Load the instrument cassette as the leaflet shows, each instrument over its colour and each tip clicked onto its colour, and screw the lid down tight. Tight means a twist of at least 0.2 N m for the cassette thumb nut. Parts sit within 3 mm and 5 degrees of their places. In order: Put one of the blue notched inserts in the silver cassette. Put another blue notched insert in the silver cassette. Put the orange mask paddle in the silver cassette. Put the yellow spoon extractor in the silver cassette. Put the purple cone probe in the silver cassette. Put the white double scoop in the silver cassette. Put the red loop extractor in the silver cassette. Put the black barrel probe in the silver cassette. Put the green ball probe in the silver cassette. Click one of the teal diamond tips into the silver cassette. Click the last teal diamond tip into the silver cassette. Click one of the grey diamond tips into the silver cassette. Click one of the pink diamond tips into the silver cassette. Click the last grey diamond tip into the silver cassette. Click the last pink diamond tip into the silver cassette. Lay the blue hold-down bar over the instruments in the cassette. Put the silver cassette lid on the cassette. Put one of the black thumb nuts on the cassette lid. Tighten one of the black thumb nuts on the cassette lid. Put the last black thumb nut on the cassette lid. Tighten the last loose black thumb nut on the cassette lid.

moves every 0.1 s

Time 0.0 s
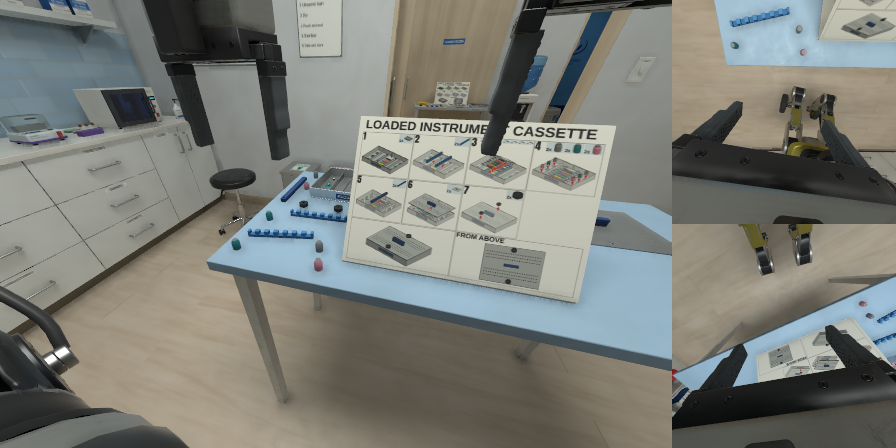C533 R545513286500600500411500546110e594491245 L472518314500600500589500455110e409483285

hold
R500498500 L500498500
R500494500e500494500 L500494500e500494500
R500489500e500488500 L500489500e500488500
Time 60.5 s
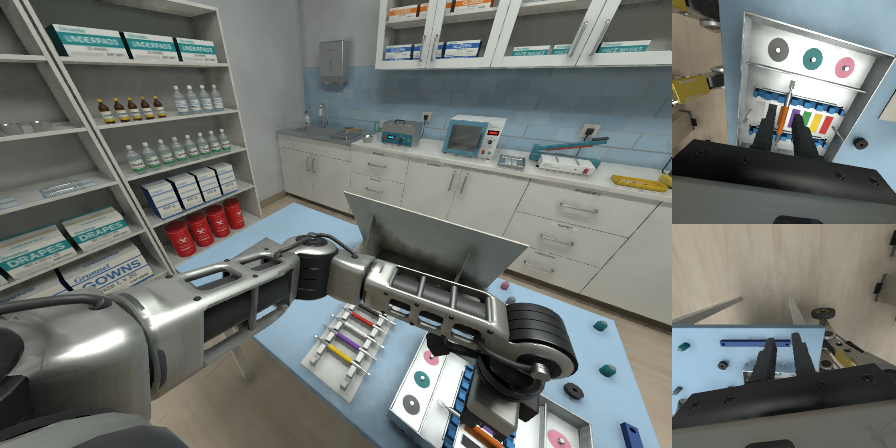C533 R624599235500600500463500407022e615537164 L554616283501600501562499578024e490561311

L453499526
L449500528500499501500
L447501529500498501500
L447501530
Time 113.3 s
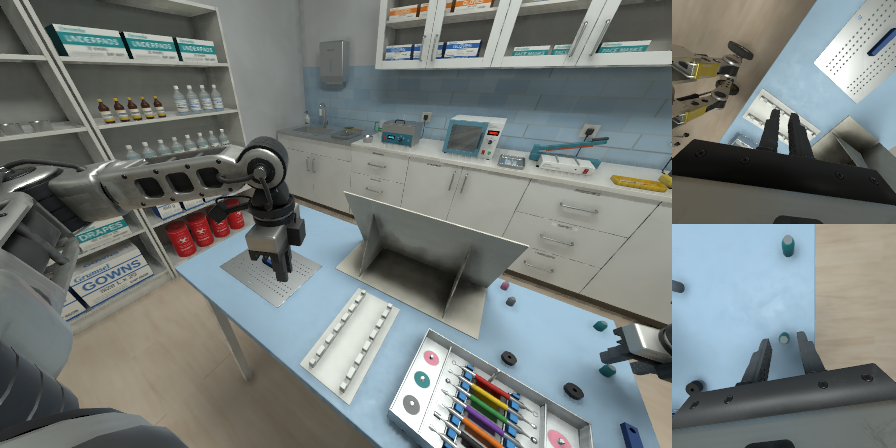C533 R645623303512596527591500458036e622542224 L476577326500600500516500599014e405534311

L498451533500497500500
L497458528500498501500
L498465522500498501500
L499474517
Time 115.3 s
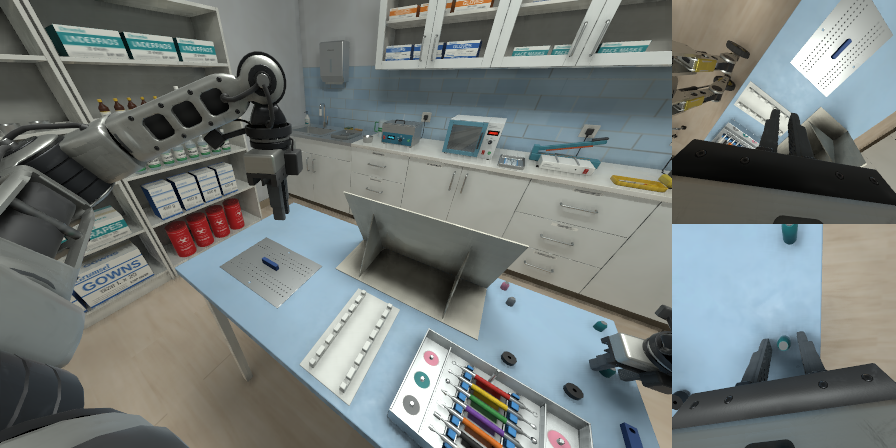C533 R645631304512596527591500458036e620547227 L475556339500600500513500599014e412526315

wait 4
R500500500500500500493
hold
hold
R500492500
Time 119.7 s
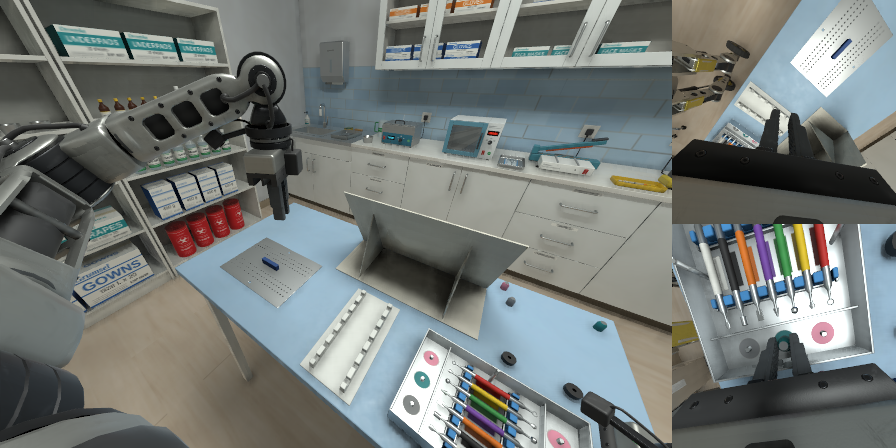C533 R588630266477595519563500578017e625542197 L475556340500600500513500599014e412526315

R501508500
R501506500
hold
R501504500
R501503500
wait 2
R500500500500500500500
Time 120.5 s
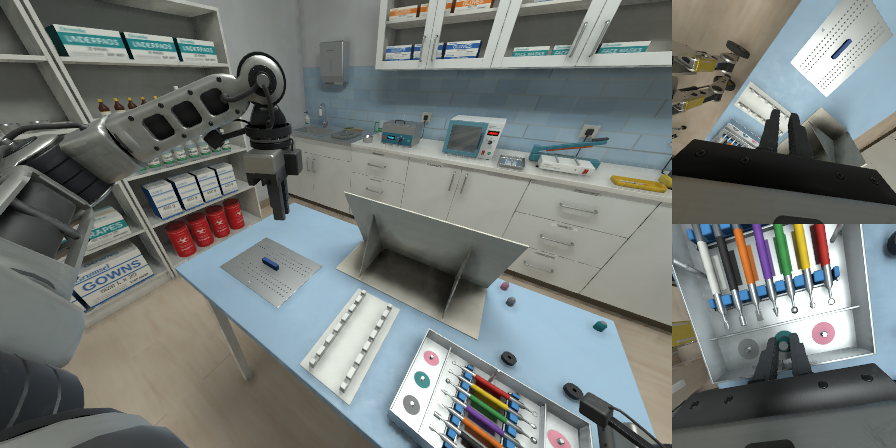C533 R588630266477595519563500578017e625542197 L475556340500600500513500599014e412526315

hold
hold
hold
R500500500500500500514
R500500500500500500508
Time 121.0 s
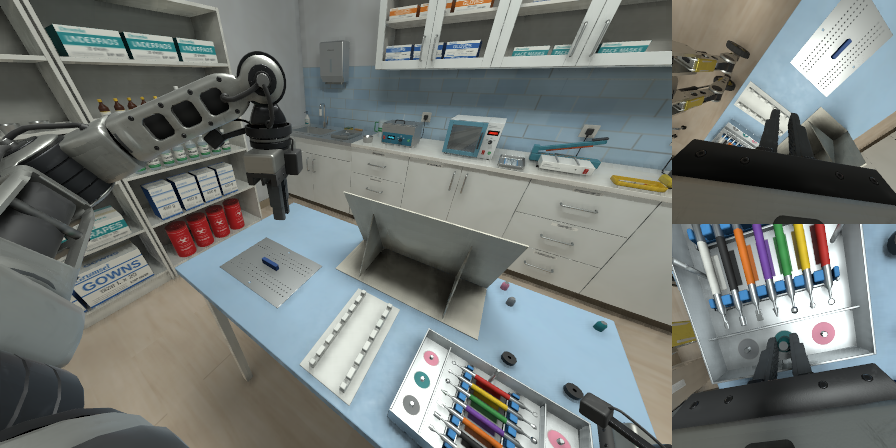C533 R588630265477595519563500578029e625542197 L475556340500600500513500599014e412526315

hold
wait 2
R500501500
R500498500
R500490500
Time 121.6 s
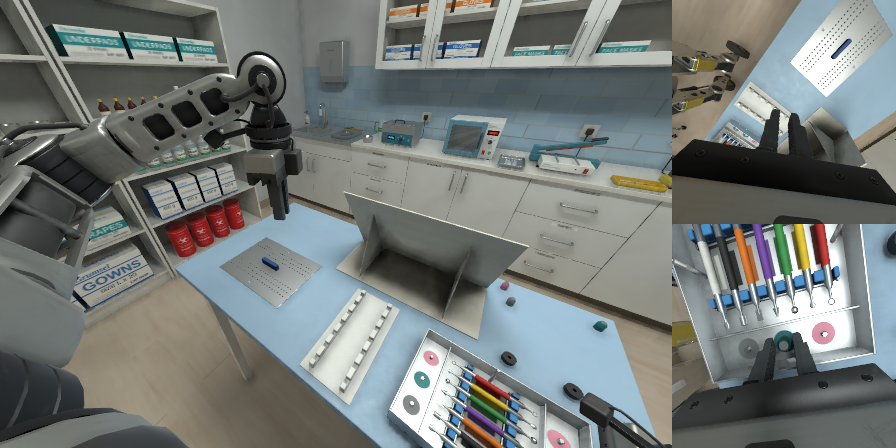C533 R588629265477595519563500578025e625542197 L475556339500600500513500599014e412526315

R501479500499500500511
R500469500
R500466500
R500471500
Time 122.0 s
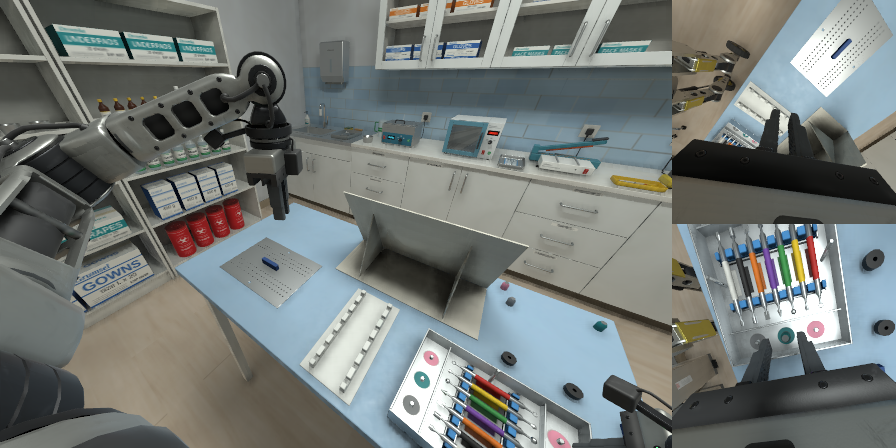C533 R588617265477596518563500578036e625539193 L475556340500600500513500599014e412526315

R500480500500500500500
R500489500
R500495500
hold
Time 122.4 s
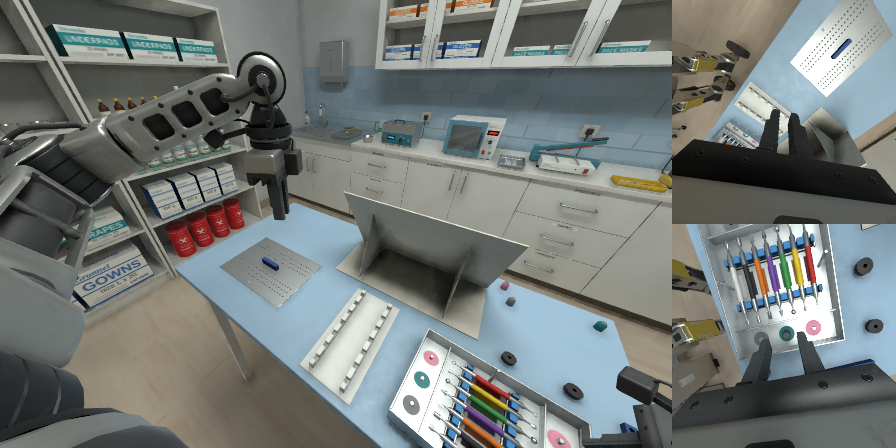C533 R588612265477596518563500578036e625537191 L475556339500600500513500599014e412526315

hold
hold
B500500503
B502500513
B504500529
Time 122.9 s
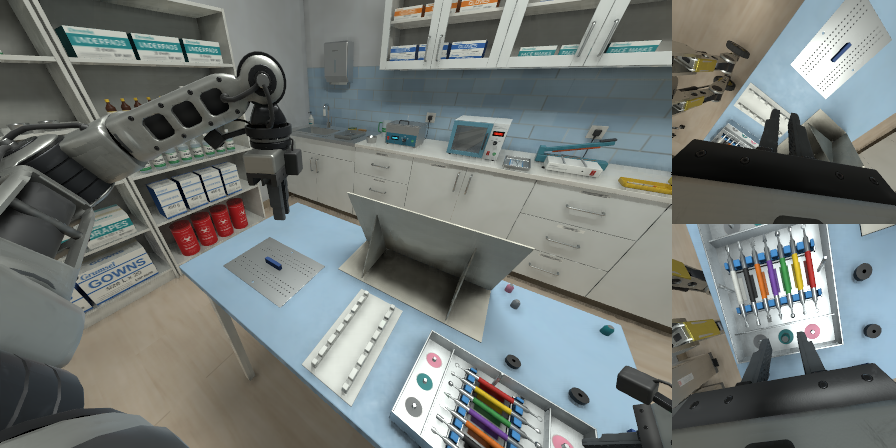C533 R588612266477595519563500578036e624537190 L475556340500600500513500599014e413526316

R500500502 L499501500500499500500 B506500544
B508500557
L499500500 B509501565
B509501568
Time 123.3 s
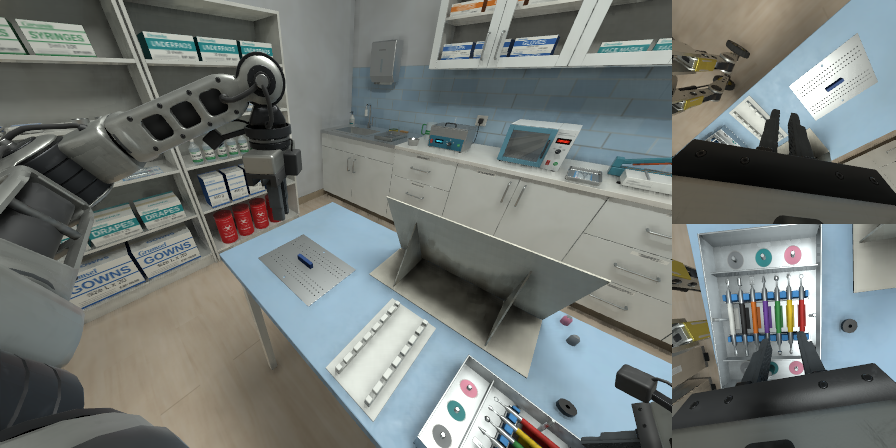C533 R588612266477596518563500578036e624537187 L474556339500600500512500599014e414526316

L499500500 B509501565
B508500558
R500500500 B506500547
L501500500 B504500533
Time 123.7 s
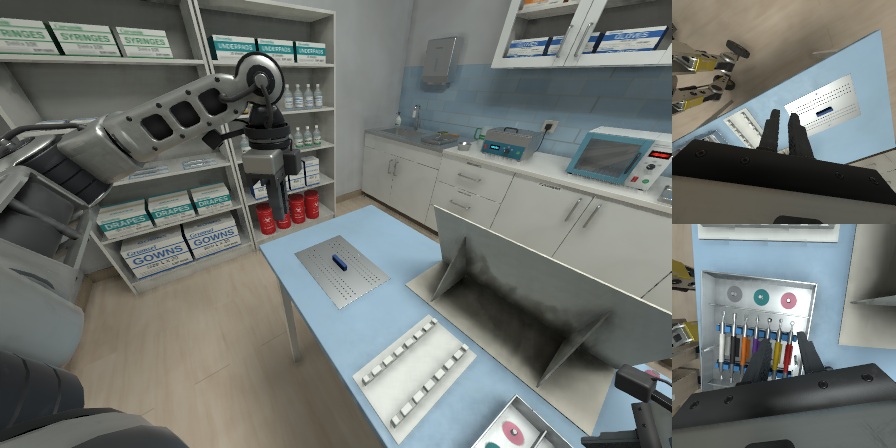C533 R588612266477596518563500578036e624537189 L474556339500600500512500599014e413526315

R500500499 B502500516
L502500500
R501500499
hold
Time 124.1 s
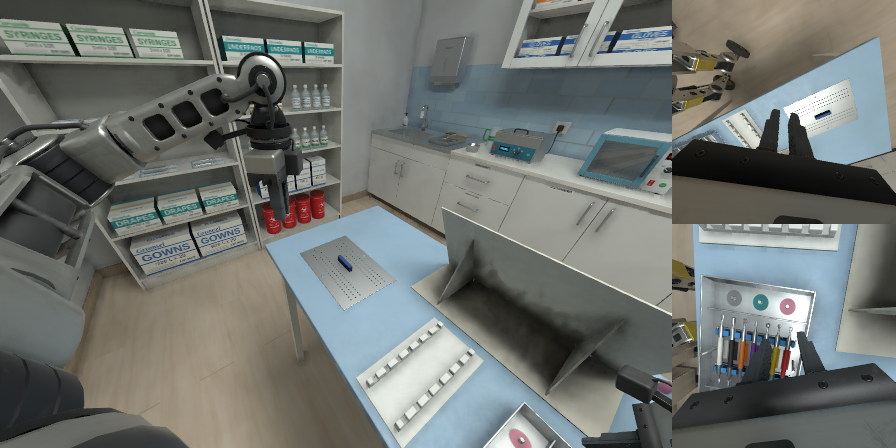C533 R588612266477596518563500578036e625537191 L475556339500600500512500599014e412526315

hold
R508501497500505500500
R518501492500511500500
R530502486500518500500
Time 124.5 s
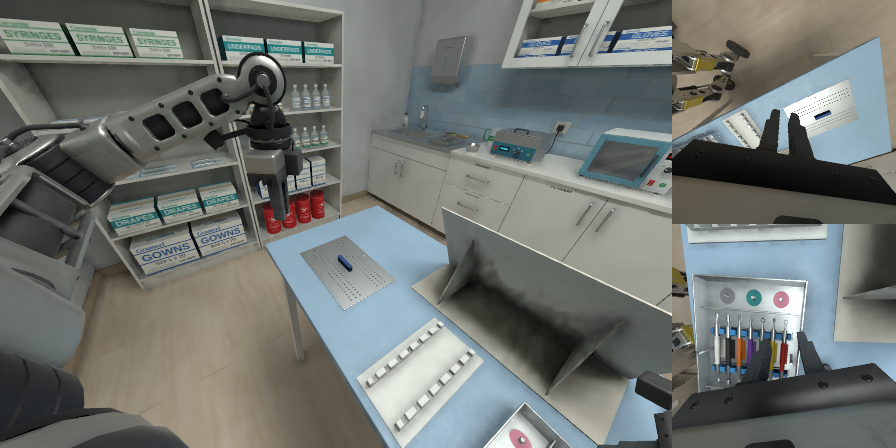C533 R594612263479595521571500570036e624537187 L475556339500600500512500599014e412526315

R540503481500524500500
R549504478500530500500
R555504476500534500500
R558504477500535499500
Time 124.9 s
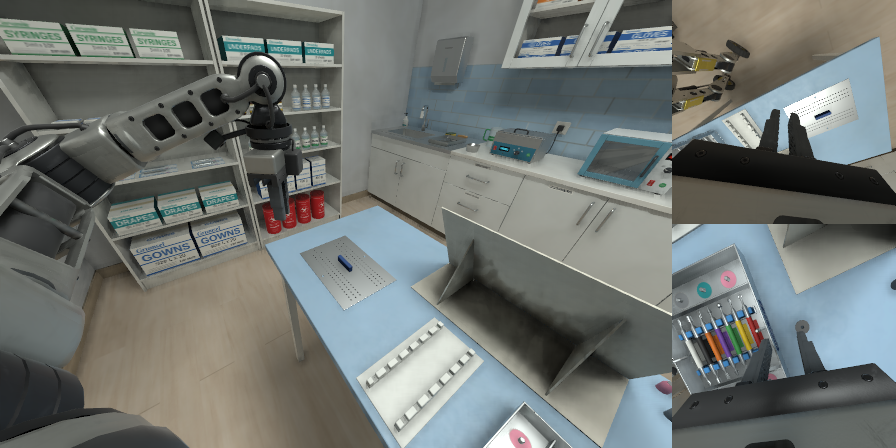C533 R616614254491595528595500530036e619536172 L475556339500600500512500599014e412526315

R559503480500535499500
R559503484500535500500
R560503488500535500500
R560502492500534500500
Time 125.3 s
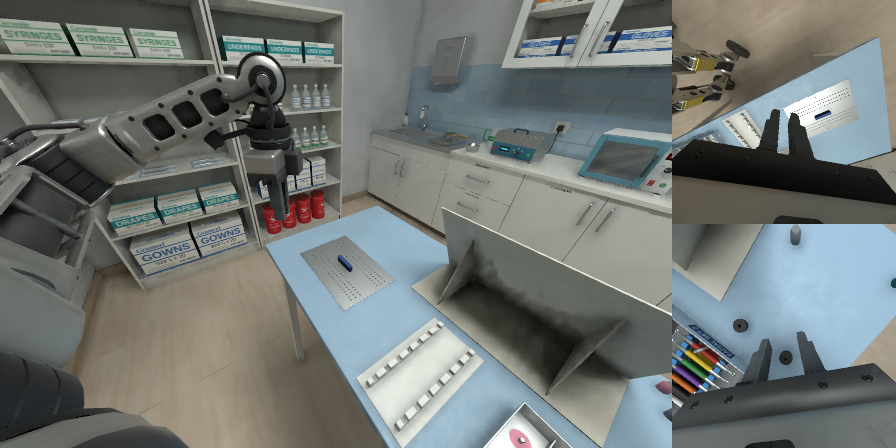C533 R642615247506596529597501478036e617536167 L475556339500600500512500599014e412526315

R560501496500534500500
R561501501500535499500
R562501506499535499500
R561501509499534499500e514502540
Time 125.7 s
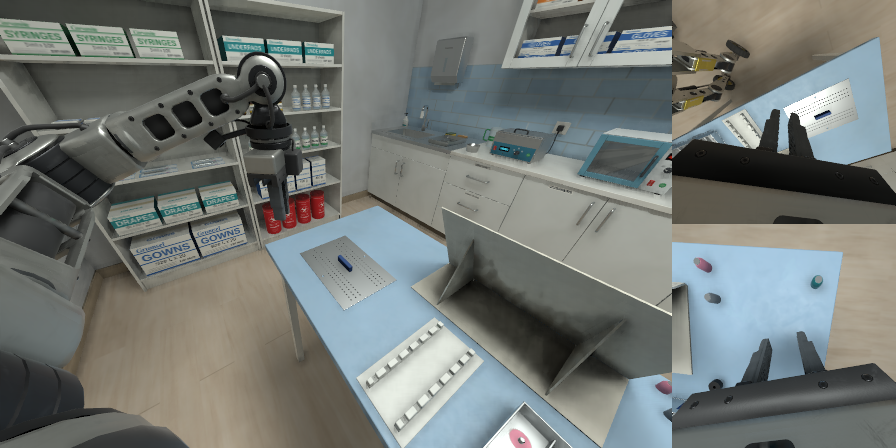C533 R669616248519596522573501432036e621537177 L475556339500600500512500599014e412527315

R557503510500532499500e513502545
R550505510500528499500
R541509509500523499500
R528513506500516499500
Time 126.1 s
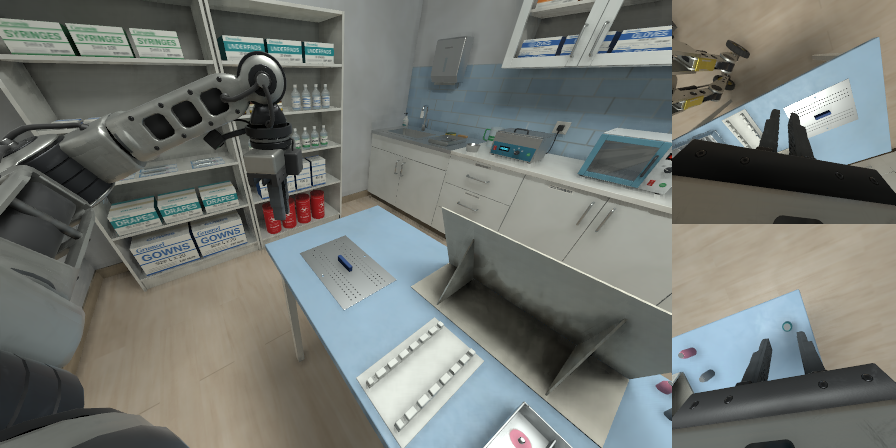C533 R689619251527596513541501409036e625539196 L475556339500600500512500599014e412526315

R516515504500509499500
R507511502499504500500
R502506501
R500503501
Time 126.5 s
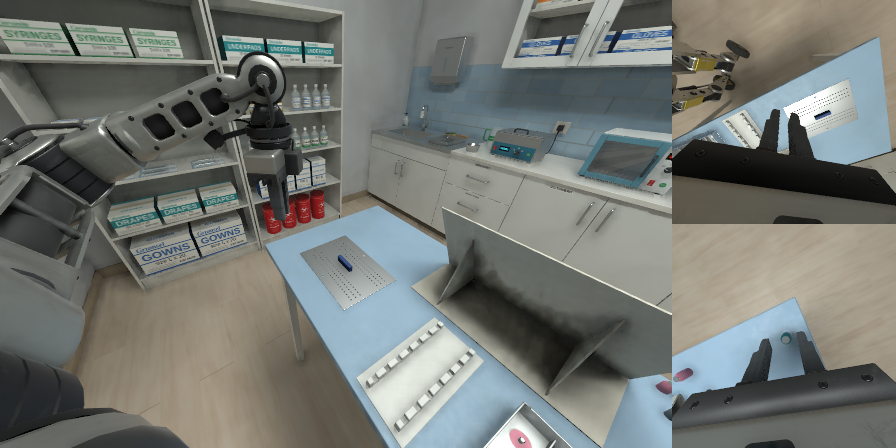C533 R692623252527596510535500406036e625543204 L475556339500600500512500599014e412526315

hold
hold
hold
R500506499
R500512499501500499500
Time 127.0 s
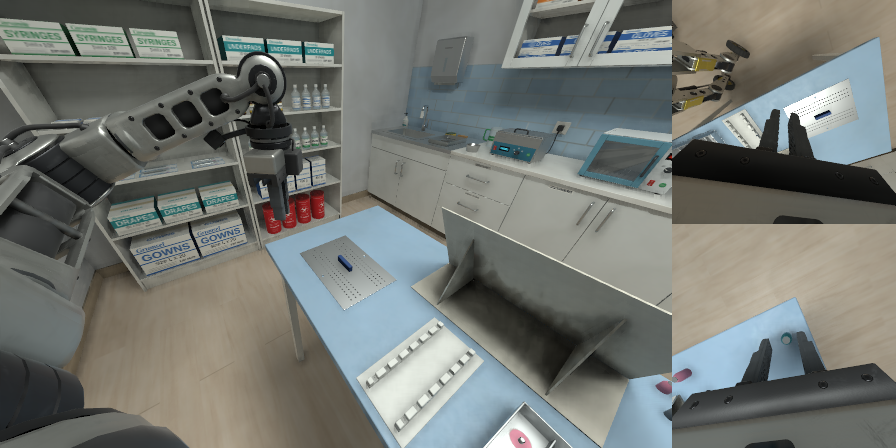C533 R692624252527596510536500407036e625543204 L475556339500600500512500599014e412526315

R500515499
R500514499500500500500
R500510500
R500506501
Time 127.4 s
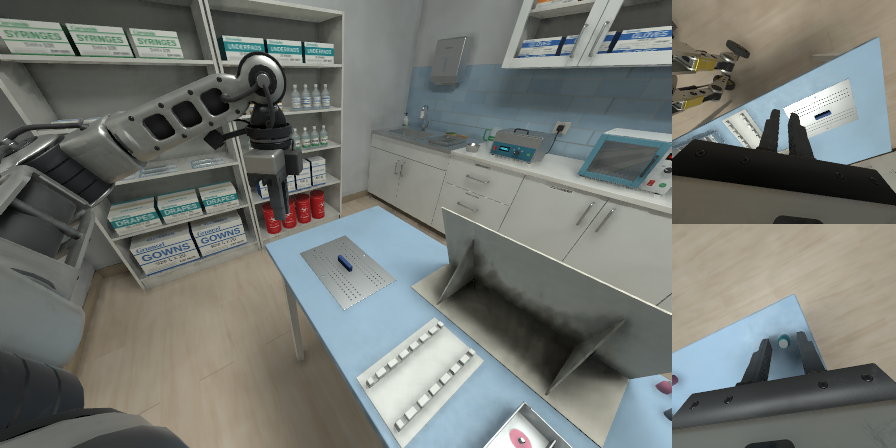C533 R692630251528595511536500407036e625546206 L475556339500600500512500599014e412526315

R501503500
R500503500
hold
hold
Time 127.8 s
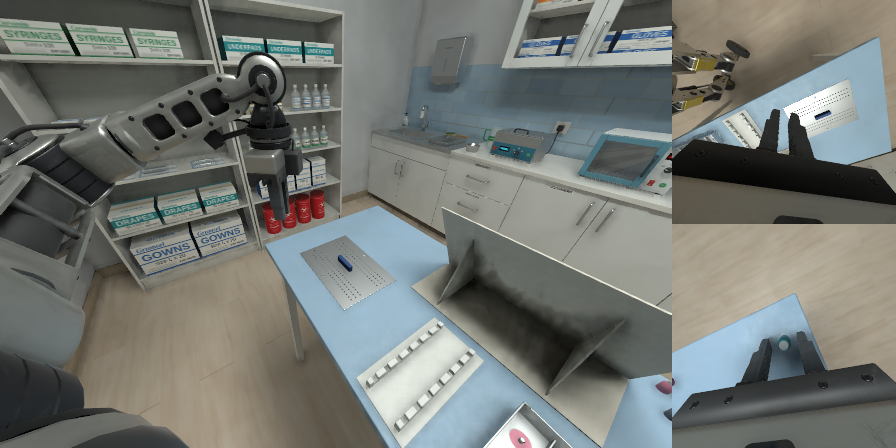C533 R692631251528595511536500407036e624547207 L475556339500600500512500599014e412526315

R500500500500500500475
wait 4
R500500500500500500493
hold
hold
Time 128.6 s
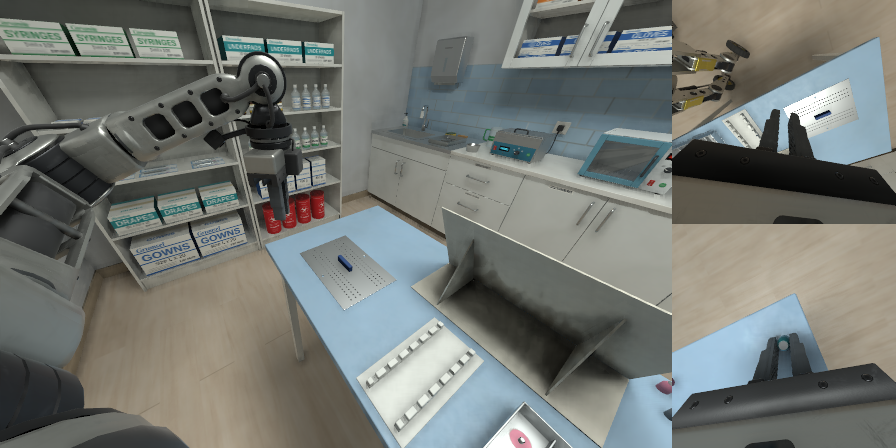C533 R692631251528595511536500407017e624547207 L475556339500600500512500599014e412526315

R500490500
R499480499
R497470498500499500500
R492465497500497500500
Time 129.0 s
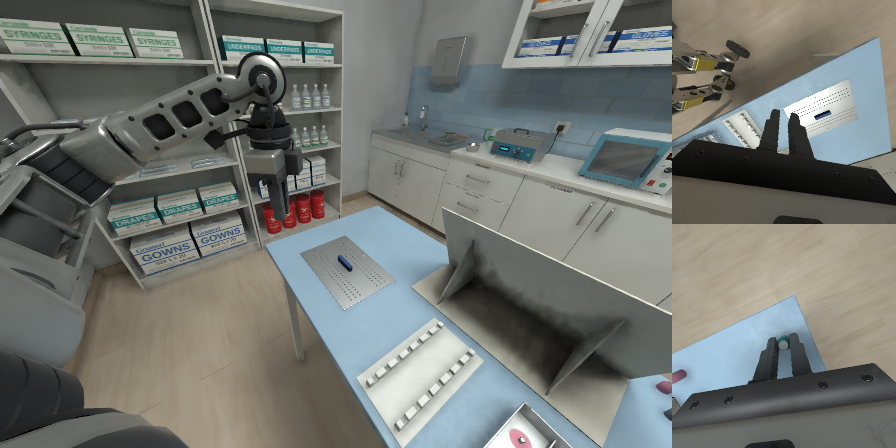C533 R691623251528595511536500407017e625543202 L475556339500600500512500599014e412526315

R482470492500493500500
R470480487500489500500
R456491482500484501500
R445498478500480501500
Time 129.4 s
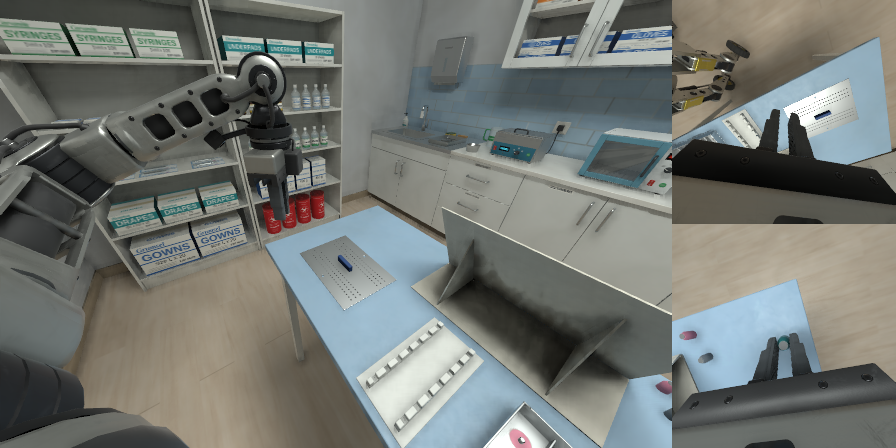C533 R679614246526595515551500414017e623537183 L475556339500600500512500599014e412526315

R440501476500477501500
R439501476500477501500
R437501478500476501500
R435501482499476501500e475500462
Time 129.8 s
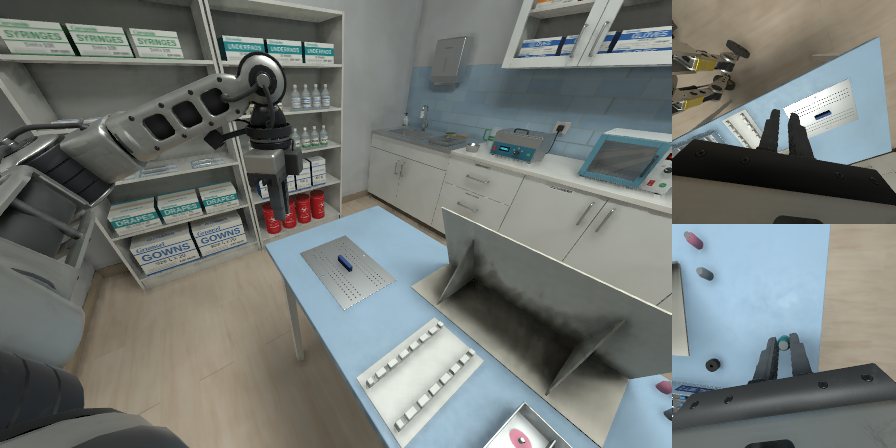C533 R652614236520595523577500436017e614535162 L475556339500600500512500599014e412526315

R434501489499475501500e477501471
R433501497500474501500e483499479
R433501506500473501500e492497491
R435501514500473500500e503498504
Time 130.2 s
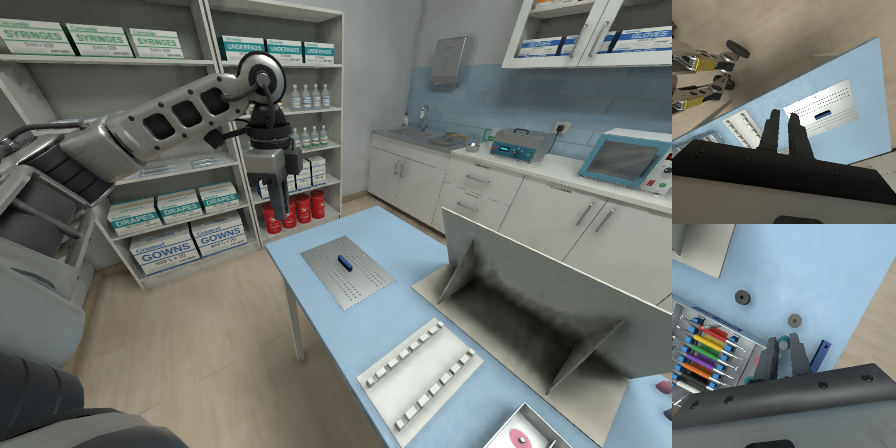C533 R624614234510595529595500469017e607535152 L475556339500600500512500599014e412526315

R438501523500474500500e513500517
R440501530499475501500e523503531
R443500536499476501500e530505546
R447499540500477500500
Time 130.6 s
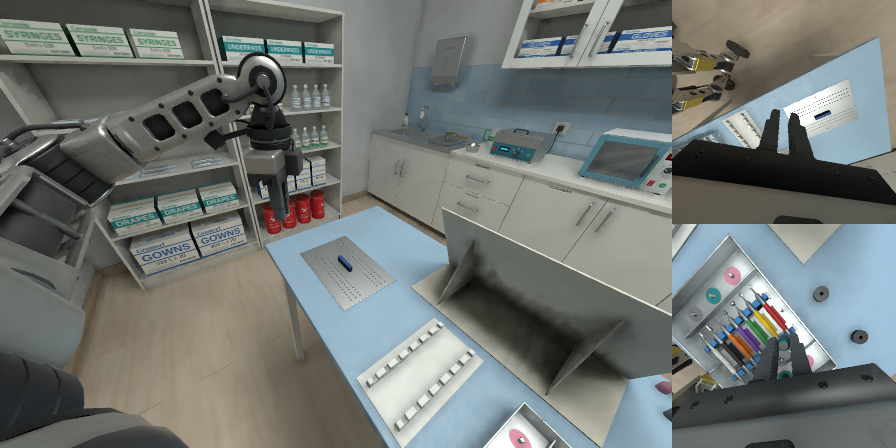C533 R597614247499596529600499507017e616536165 L475556339500600500512500599014e412527315

R449500540500478500500
R451501539500479501500
R457502534500481501500
R464504528500484501500
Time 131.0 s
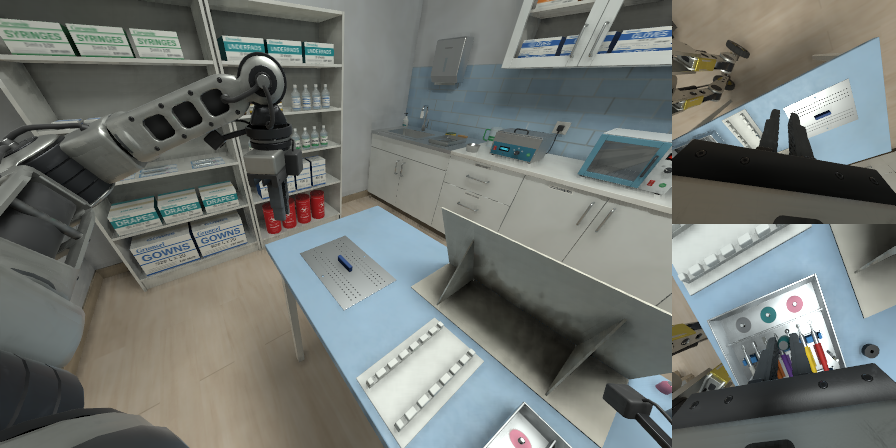C533 R577614263489596527593500538017e625539195 L475556339500600500512500599014e412526315

R474506520501489500500
R483508514501493500500e499504528
R491507507e499500517
R497505503500498500500e500501506
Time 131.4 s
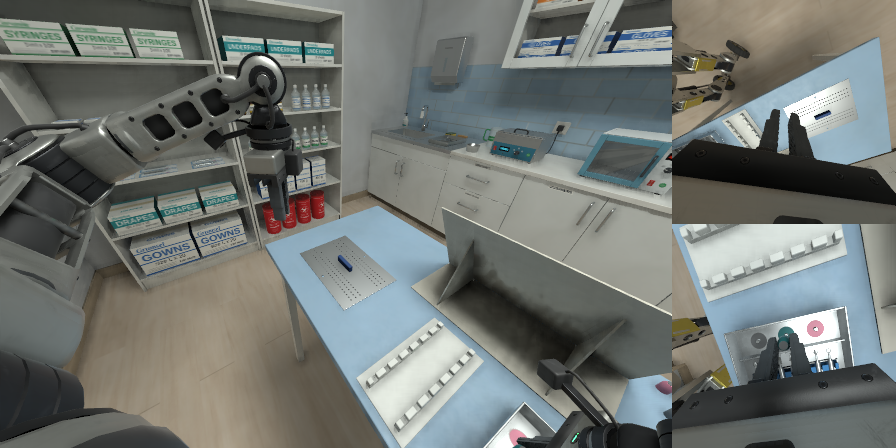C533 R568617270486596526587499549017e625541208 L475556339500600500512500599014e412526315

Re500501501
hold
hold
R501508499
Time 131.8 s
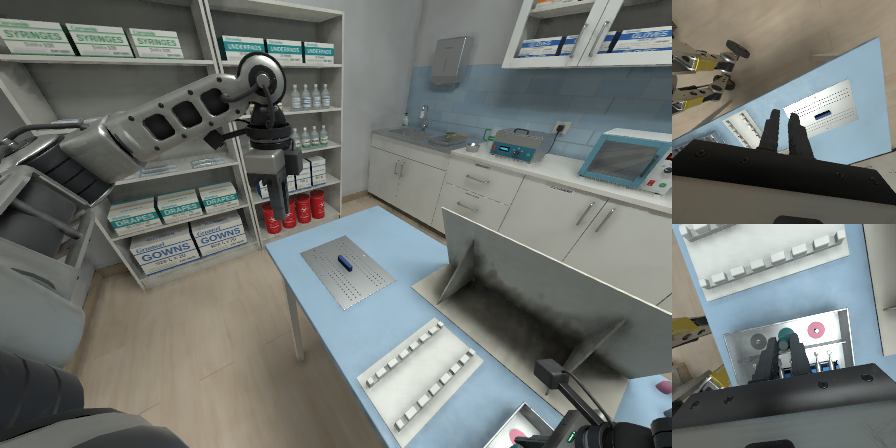C533 R568618270486596526587499549017e625541209 L475556339500600500512500599014e412526315

R501517499500501501500
R501521499
R501520500
R500515500
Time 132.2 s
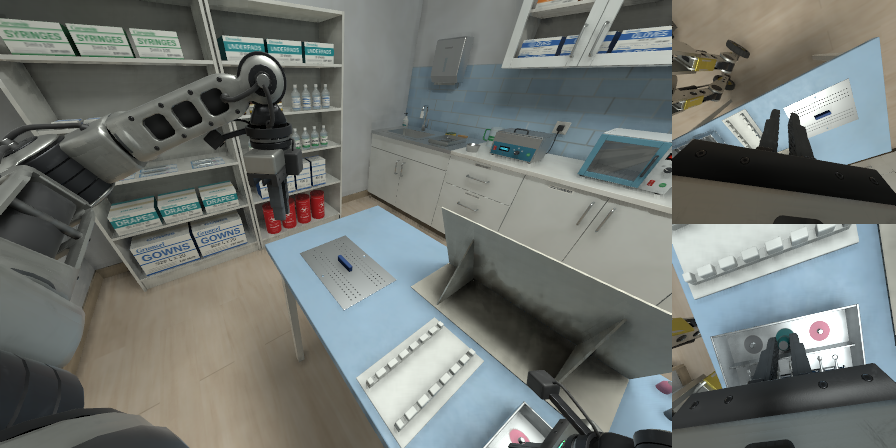C533 R569626270485595526587500549017e624545210 L475556339500600500512500599014e412526315

R500510500
R500506500
R500503500
R500502500
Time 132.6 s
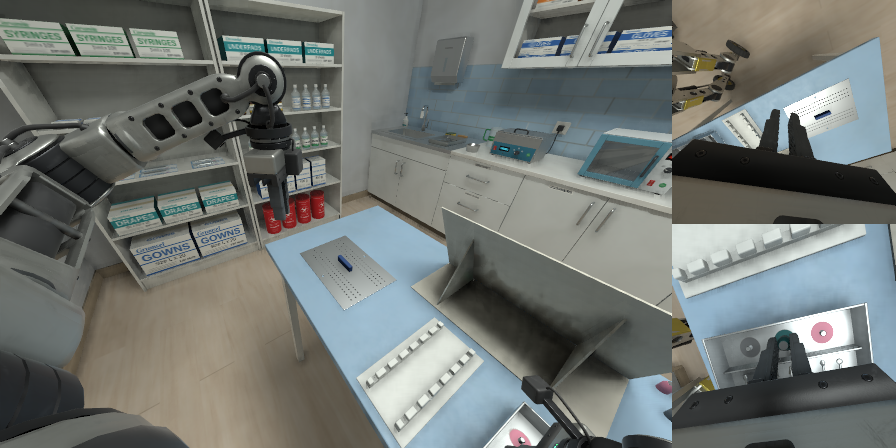C533 R568629270485595526587500549017e624546210 L475556339500600500512500599014e412526315

hold
hold
R500504500
R500507500
R500508500
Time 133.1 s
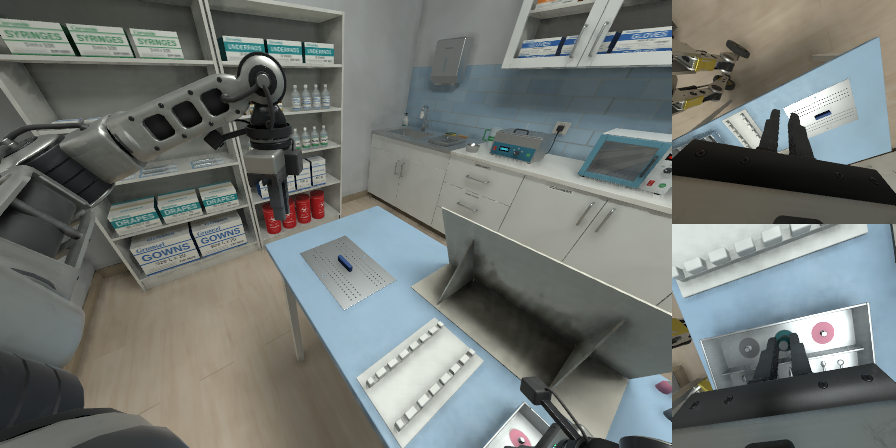C533 R569630270485595526587500549017e624547211 L475556339500600500512500599014e412526315

R500508500
hold
hold
R500504500
R500503500
hold
R500502500
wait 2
R500500500
hold
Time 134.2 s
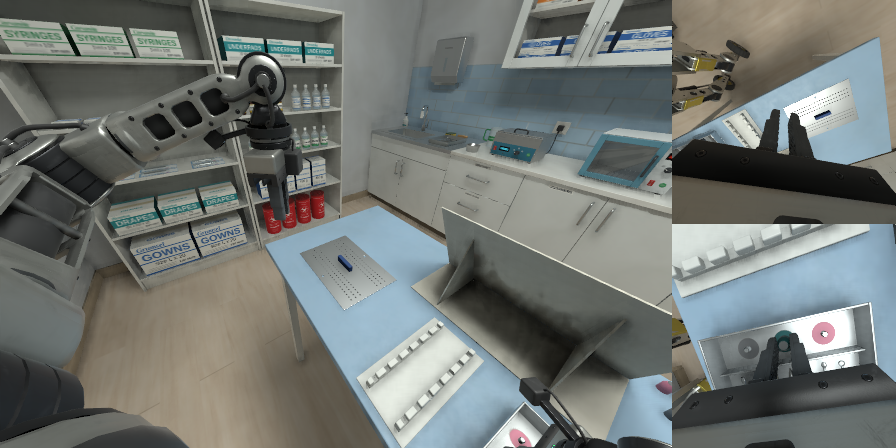C533 R568630270485595526587500549017e624547210 L475556339500600500512500599014e412526315

hold
hold
R500500500500500500514
R500500500500500500508
hold
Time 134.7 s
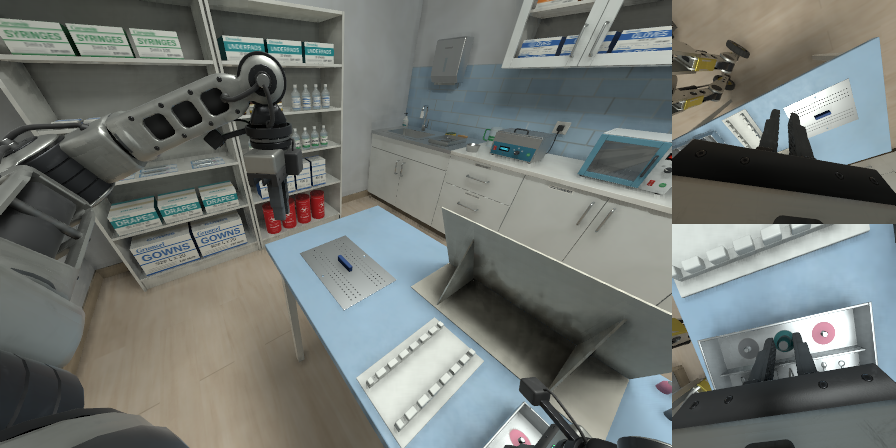C533 R568630270485595526587500549025e624547211 L475556339500600500512500599014e412526315

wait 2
R500501500
R500498500
R500490500
R502479499500500500511
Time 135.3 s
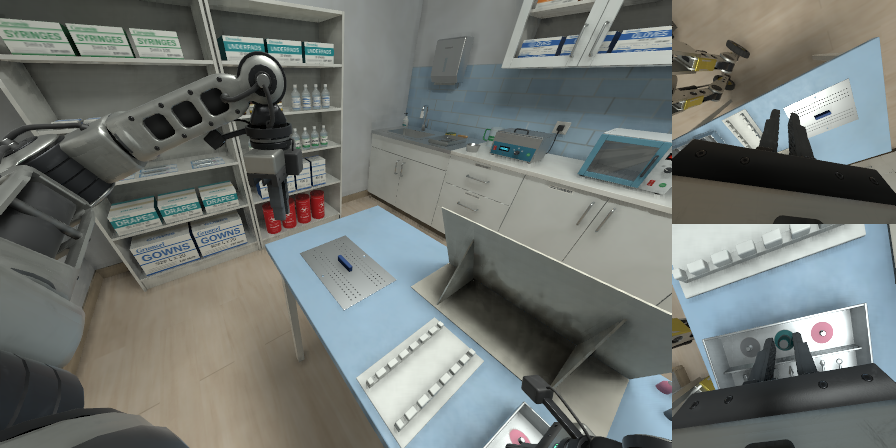C533 R568627270485595526587500549025e624546210 L475556339500600500512500599014e412526315

R504467497
R510461495
R523462489500501500500
R535466483500502500500
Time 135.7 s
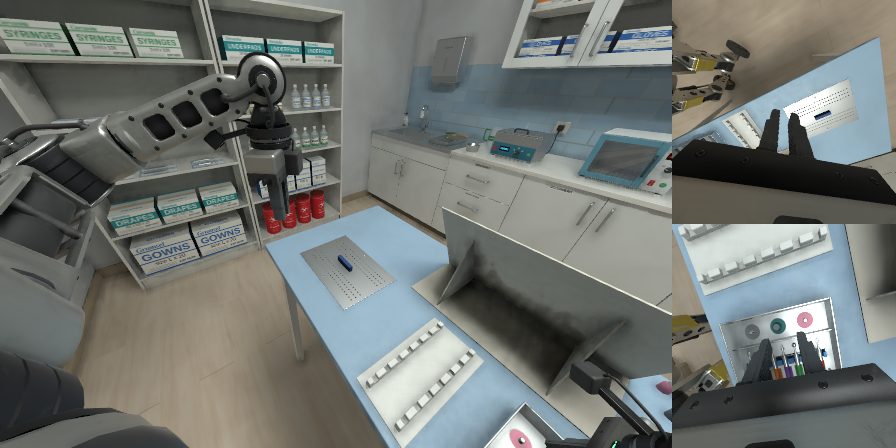C533 R576611266486595526588500548036e625539199 L475556339500600500512500599014e412526315

R543467478500502500500
R547468477499502500500
R550470477499502500500
R553472480500502500500
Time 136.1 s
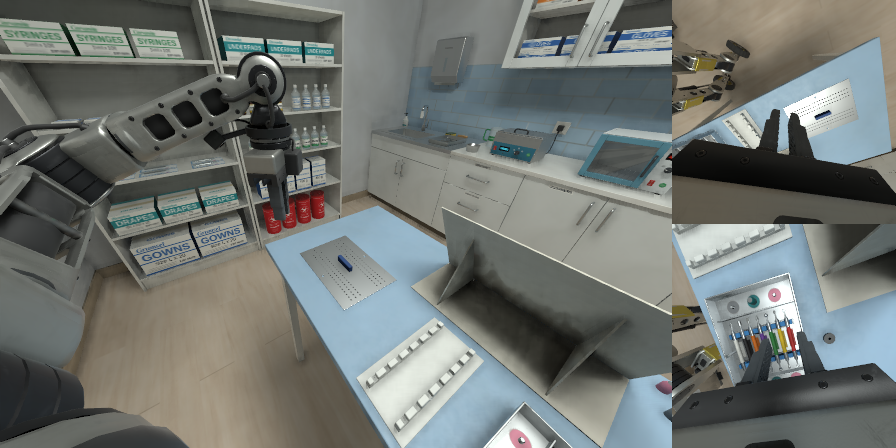C533 R597597256486595527589500545036e620535174 L475556339500600500512500599014e412526315

R556476485500502500500
R559483494499503499500
R561492505499503499500
R559503516500503500500
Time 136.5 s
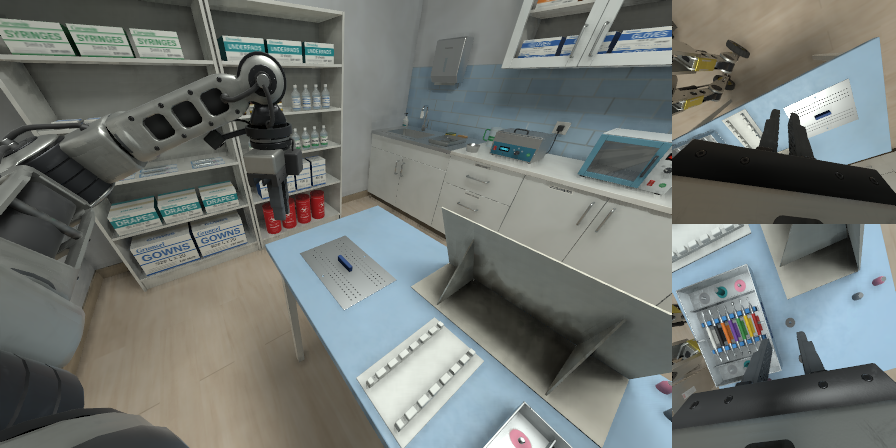C533 R622591255487595527591500541036e618535168 L475556339500600500512500599014e412526315

R555514525500503500500
R549522533499503499500e516497543
R544528538e515497551 Le499498499
R540532540500502499500e511501554
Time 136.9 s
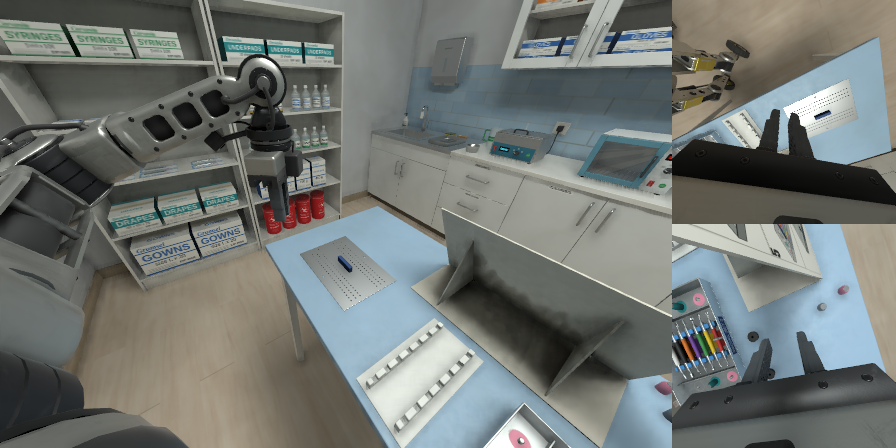C533 R643601270488595527592501539036e624534186 L475556339500600500512500599014e412526315

R537533539500503499500
R532535533
R525536526500502499500
R516533518
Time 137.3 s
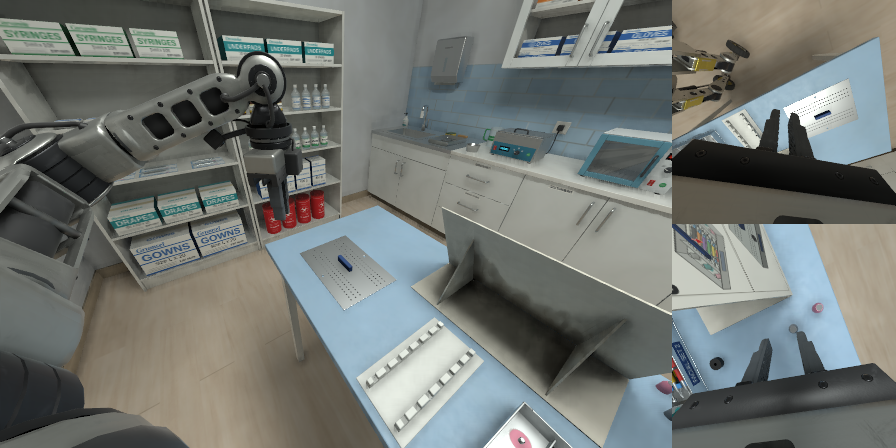C533 R655615282488595527593501536036e625539208 L475556339500600500512500599014e412526315

R509527511
R504520505
R502513502
R501506501
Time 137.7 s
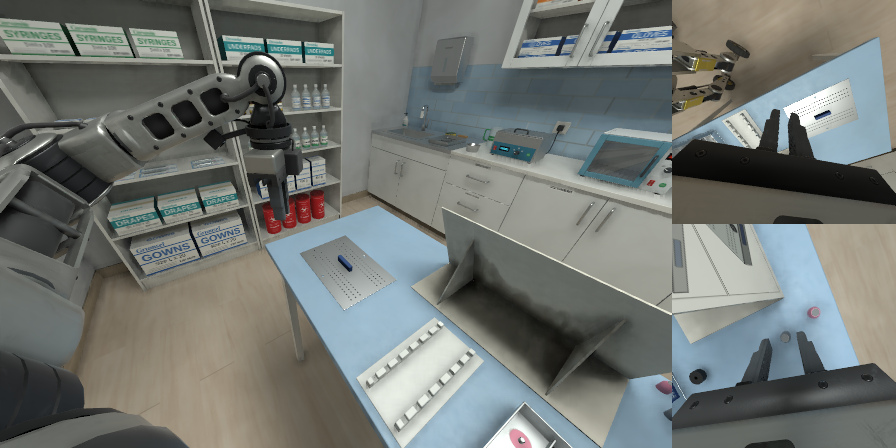C533 R657623285489596527594501535036e624544215 L475556339500600500512500599014e412526315

R499503500
R499501500
hold
hold
R500506501
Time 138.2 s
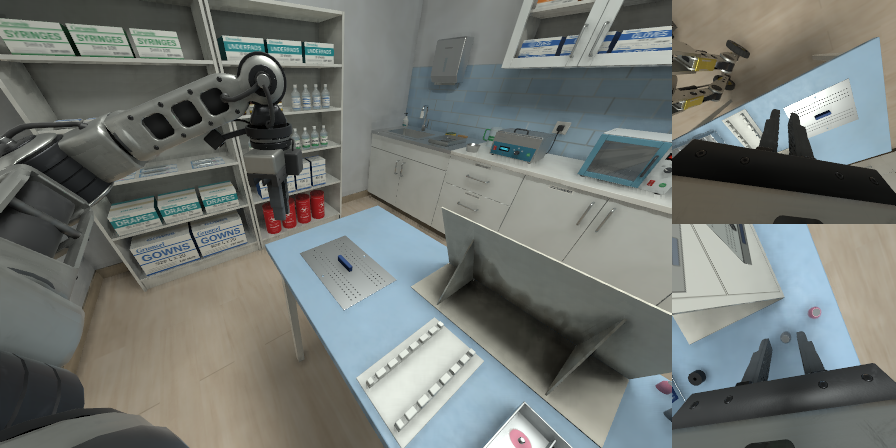C533 R657623285489596527594501535036e624544215 L475556339500600500512500599014e412526315

R500513502501500499500
R500515502
R501514500
R501510500
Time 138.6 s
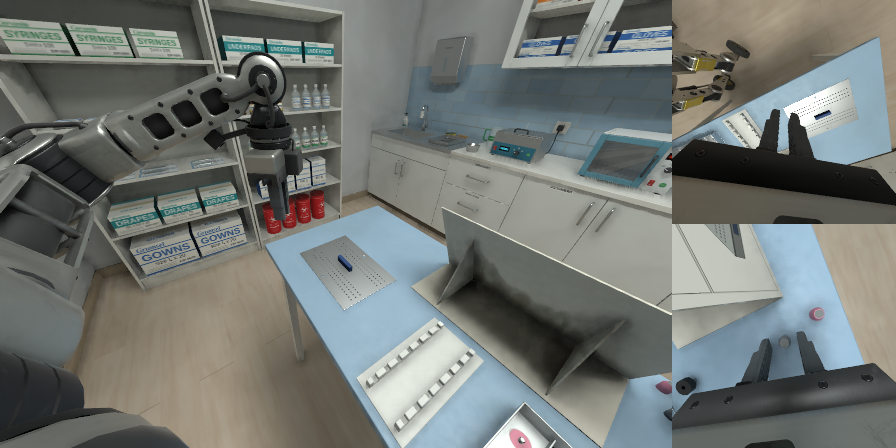C533 R657629285490595528594500535036e623548217 L475556339500600500512500599014e412526315

R500507500
R500504500
R500502500
R500501500
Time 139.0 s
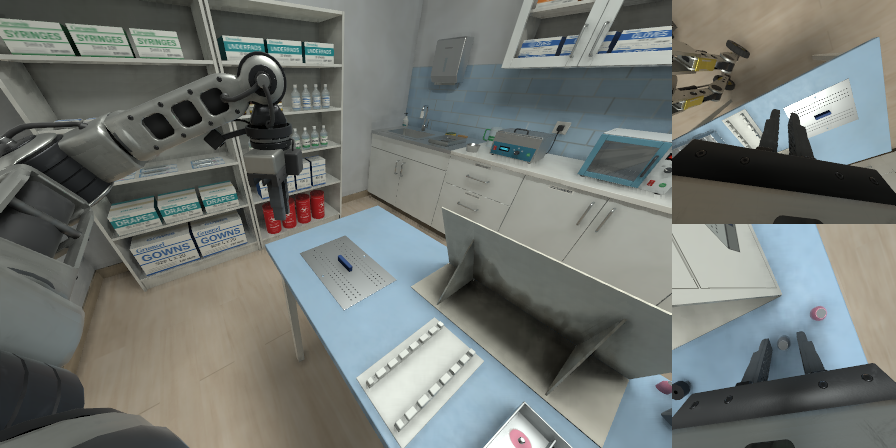C533 R657631285490595528594499535036e623549218 L475556339500600500512500599014e412526315

R500501500500500500475
hold
hold
hold
hold
R500500500500500500493
R500500500500500500504
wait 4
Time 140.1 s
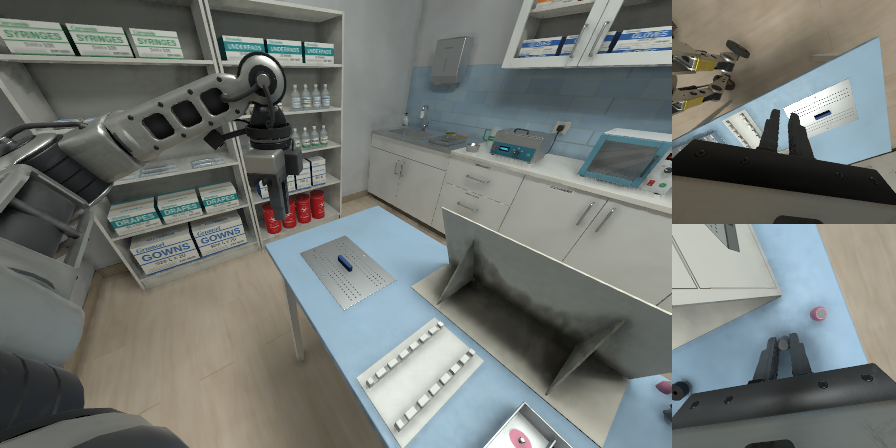C533 R657631285490595528594499535017e622549218 L475556339500600500512500599014e412526315

R500491499
R500480499
R499469497500498500500
R496465492499496500500
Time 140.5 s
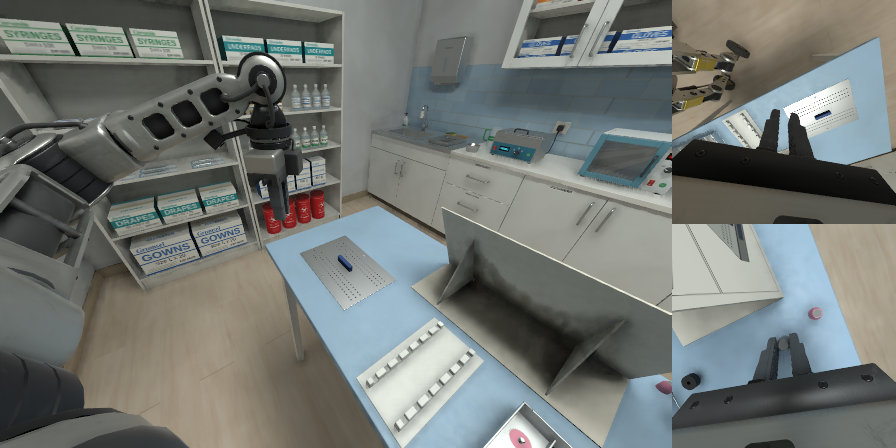C533 R657623285490595528593499536017e624545214 L475556339500600500512500599014e412526315

R491470482499491500500
R486480470500484501500
R480491457500476501500e501489458
R474498448500470501500
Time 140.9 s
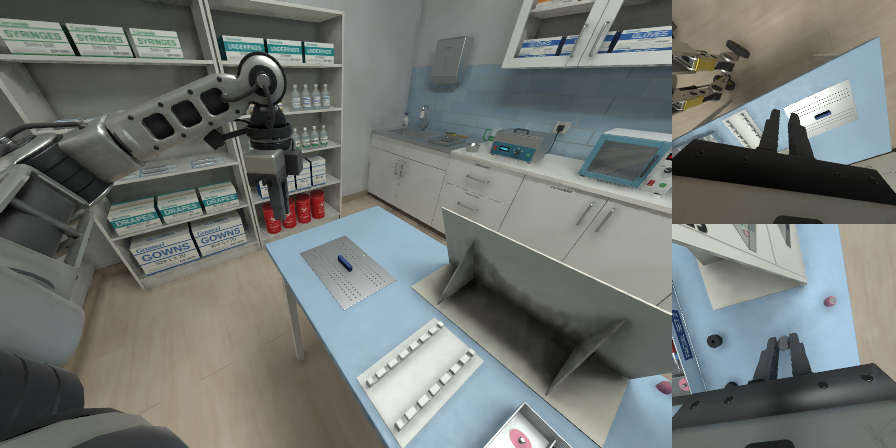C533 R651614272484596525582499557017e625539199 L475556339500600500512500599014e412526315

R469500448500466501500
R467500453499465500500
R466501461499464500500
R465501469499464501500
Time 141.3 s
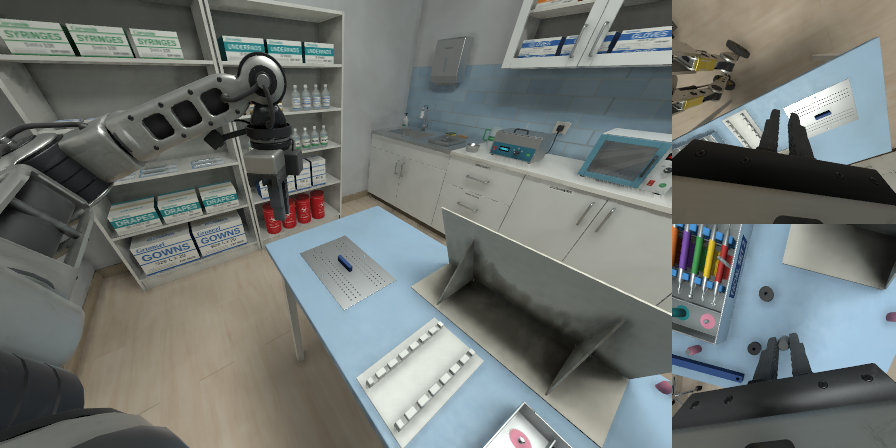C533 R637614252474596513544499590017e623537183 L475556339500600500512500599014e412526315

R463501477500464501500
R463501483500464500500
R463500487499465500500
R462500489499465500500
